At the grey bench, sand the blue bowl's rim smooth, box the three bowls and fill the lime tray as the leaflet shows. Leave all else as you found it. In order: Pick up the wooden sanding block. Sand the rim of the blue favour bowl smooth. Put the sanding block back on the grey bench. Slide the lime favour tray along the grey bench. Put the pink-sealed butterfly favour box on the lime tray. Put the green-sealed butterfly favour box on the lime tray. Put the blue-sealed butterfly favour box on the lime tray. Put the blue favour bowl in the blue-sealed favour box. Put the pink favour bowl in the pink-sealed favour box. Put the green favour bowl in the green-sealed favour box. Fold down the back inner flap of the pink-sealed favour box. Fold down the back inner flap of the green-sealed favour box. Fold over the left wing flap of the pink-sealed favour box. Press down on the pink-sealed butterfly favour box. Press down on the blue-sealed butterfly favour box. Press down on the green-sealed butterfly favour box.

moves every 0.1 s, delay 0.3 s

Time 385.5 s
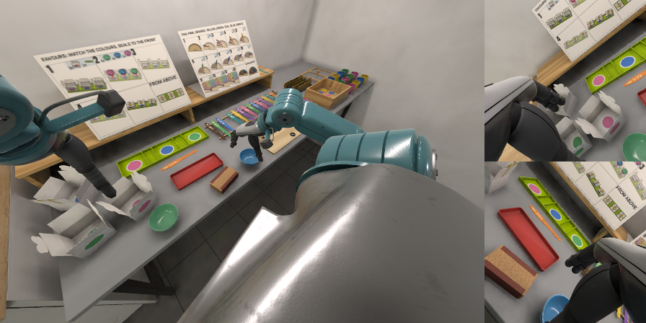C550 R505601347500600500420500560096t515488623i521606624m504606625e591576316 L433560292500600500580500440096t515512623i521394624m504394625e406536228 E447549

hold
R492505498t500506501i500494501m500494500
R478512494500499500500t500511501i500489501m500488500
R468517492t500511501i500488501m500488500
R466519491500499500500t500505500i500496500m500495500
R467519491500499501500t500505500i500496500m500495500
R467519490499498501500t500505500m500498500
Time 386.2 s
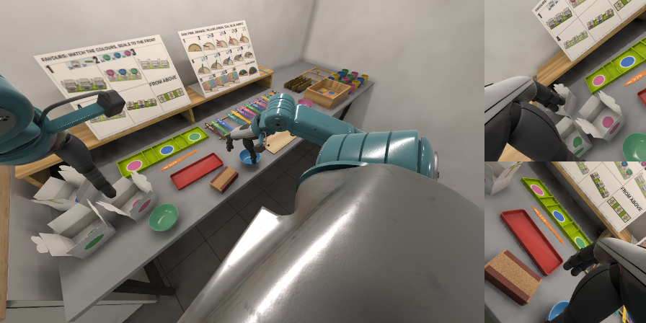C550 R499604346501600500420500560086t515496624i521596626m504597625e589575319 L433560292500600500580500440096t515512623i521394624m504394625e406536228 E447549

R475514493t500513501i500492501m500495500
R487506496t500503500i500499500m500499500
R497501499t500498500
hold
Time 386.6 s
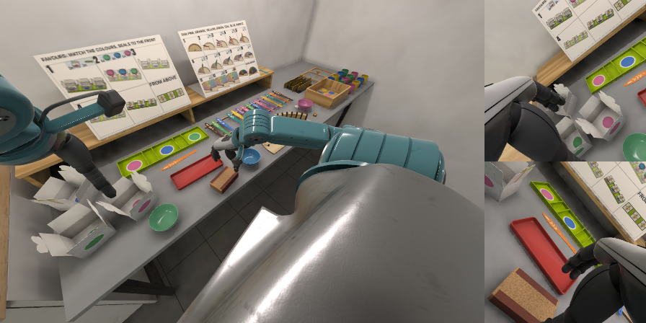C550 R485612342501600500419501558073t515503624i521591626m504592625e579575329 L433560292500600500580500440096t515512623i521394624m504394625e406536228 E447549

hold
R500518500
R500536500501500501500
R500543499
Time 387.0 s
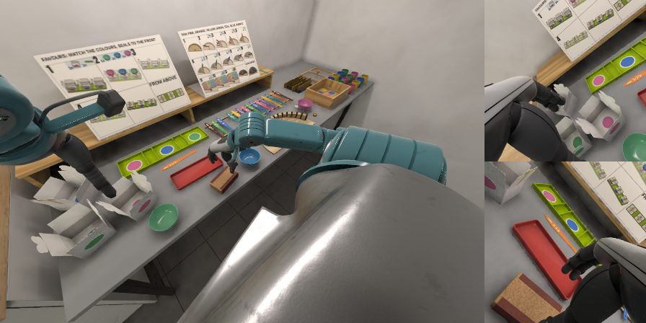C550 R484613342500600499418501558071t515505625i521590626m504591625e576578330 L433560292500600500580500440096t515512623i521394624m504394625e406536228 E447549

R500538500
R500530500
R500522500
R500511500
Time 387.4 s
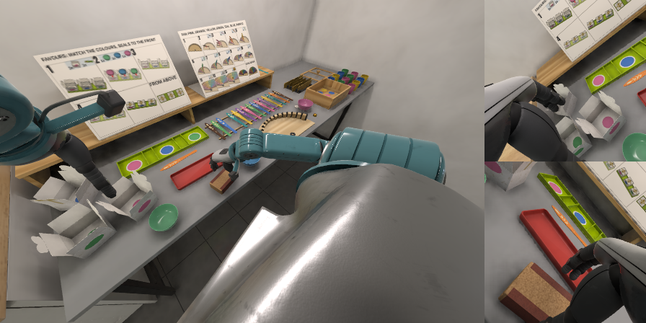C550 R484627342500600500418500558072t515504625i521590626m504591625e577582325 L433560292500600500580500440096t515512623i521394624m504394625e406536228 E447549

hold
hold
Rt500501500i500498500m500497500
Rt500507500i500493500m500492500
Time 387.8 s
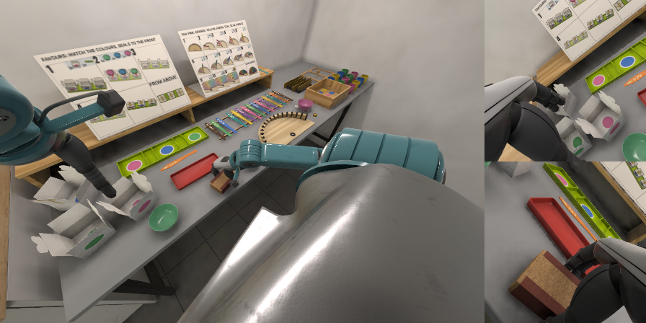C550 R484634342500600500418499558072t515504625i521590626m504591625e577586321 L433560292500600500580500440096t515512623i521394624m504394625e406536228 E447549

Rt500510500i500489500m500488500
Rt500510500i500489500m500488500
Rt500498500m500495500
Rt500508499i500497499m500499499
Rt501521498i500492499m500497499
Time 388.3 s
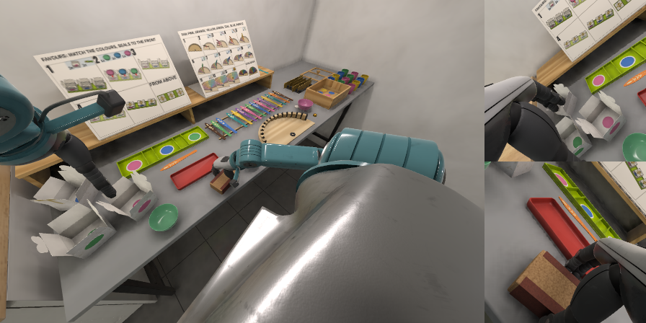C550 R484634342499600500418499558060t515509625i521584626m504584625e577586321 L433560292500600500580500440096t515512623i521394624m504394625e406536228 E447549

Rt502530495i499487498m500494498
R500499500t502526496m500492498
R500494500t502528495i499481497m500488498
R500486500
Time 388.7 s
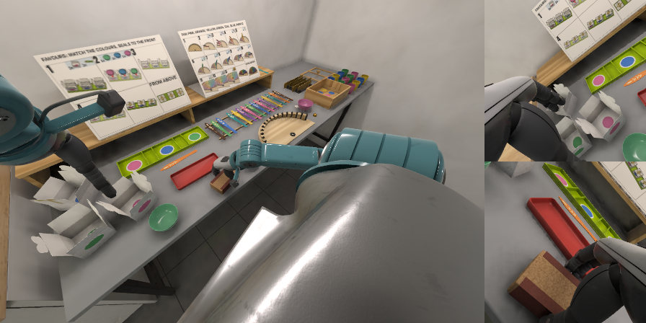C550 R484634342499600500418499558058t515509624i521582625m504582625e577586321 L433560292500600500580500440096t515512623i521394624m504394625e406536228 E447549

R502470502500503500500
R505458506500506500500
R511464511500511500500
R518478517500516499500
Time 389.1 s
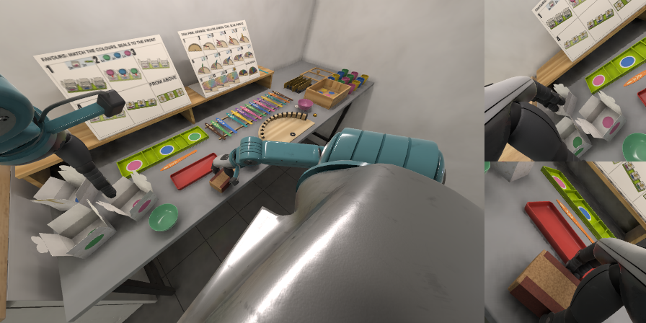C550 R484630342499600500419499558056t515511624i521582625m504582625e577585322 L433560292500600500580500440096t515512623i521394624m504394625e406536228 E447549

R522489521500519500500
R523495524500519500500
R524499525500519500500
R525500525500520499500
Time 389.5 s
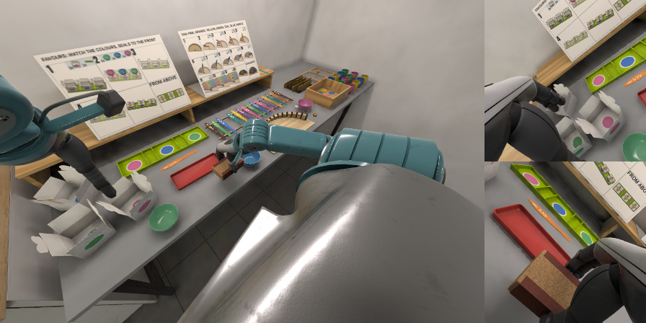C550 R489617347499600501431499572056t516511624i520582625m504582625e579580325 L433560292500600500580500440096t515512623i521394624m504394625e406536228 E447549

R525500524500520499500
R525500525500519500500t500528495
R525500525500519500500
R523500523500518499500
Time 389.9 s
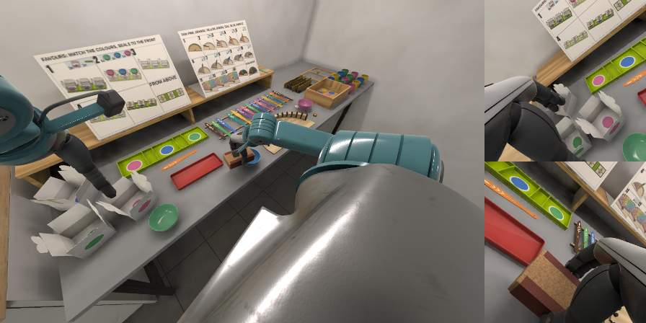C550 R500616358499600500454500589056t516511624i520582625m504582625e582580322 L433560292500600500580500440096t515512623i521394624m504394625e406536228 E447549

R514500515500511499500
hold
hold
R500499499501500500500
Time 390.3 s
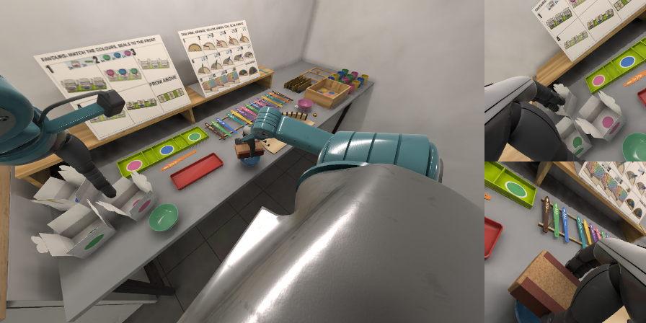C550 R509616368500600500479500598056t515511624i520582625m504582625e583582319 L433560292500600500580500440096t515512623i521394624m504394625e406536228 E447549

hold
R500500500
R500507499
R500518496
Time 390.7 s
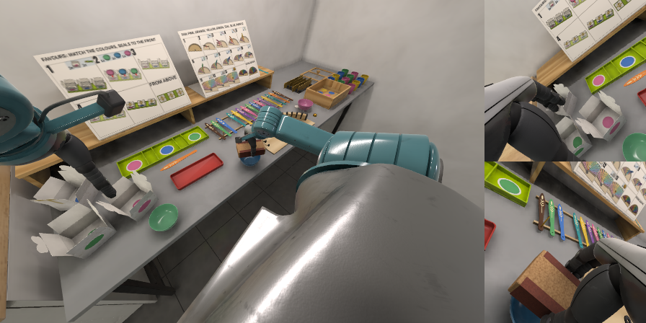C550 R510616368500600501480499598056t515511624i520582625m504582625e583582319 L433560292500600500580500440096t515512623i521394624m504394625e406536228 E447549

R501522495499500499500
R501516497
R502509499
R505503502e505497498
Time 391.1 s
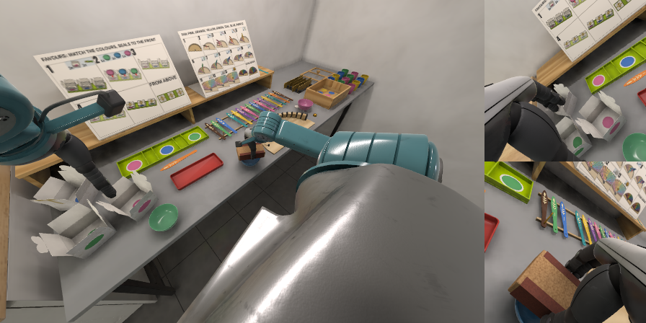C550 R510621367500600500480499598056t515511624i520582625m504582625e583583317 L433560292500600500580500440096t515512623i521394624m504394625e406536228 E447549

R503502502e503497500
R493502500e495501505
Re495502504
R504502502
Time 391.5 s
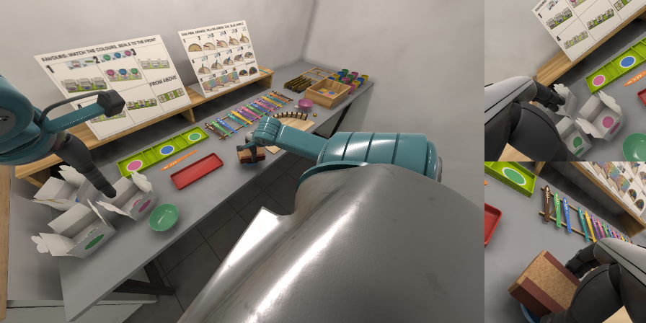C550 R511624367500600500480500598056t514511624i521581625m504582625e584584316 L433560292500600500580500440096t515512623i521394624m504394625e406536228 E447549

R507501502
R497502500
hold
R503502502
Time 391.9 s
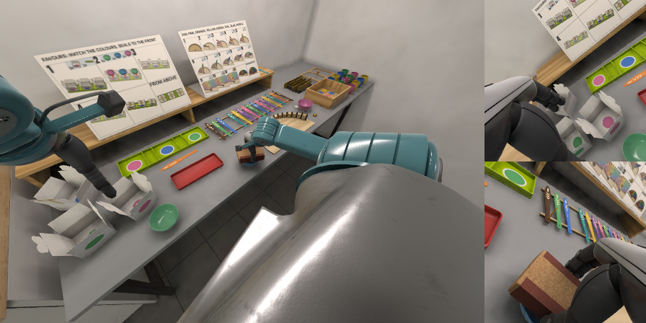C550 R511624368500600500480500598056t514511624i521581625m504582625e584584317 L433560292500600500580500440096t515512623i521394624m504394625e406537228 E447549

hold
R497502500
R494502500t503528496i500482498
R504502502
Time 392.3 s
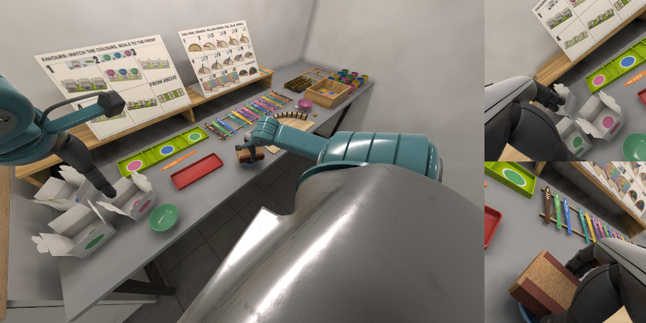C550 R510624368500600500480500598056t514511624i520581625m504582625e583584317 L433560292500600500580500440096t515512623i521394624m504394625e406537228 E447549

R506501502
R497502500
R494502500e496500505
R504502502e504496500
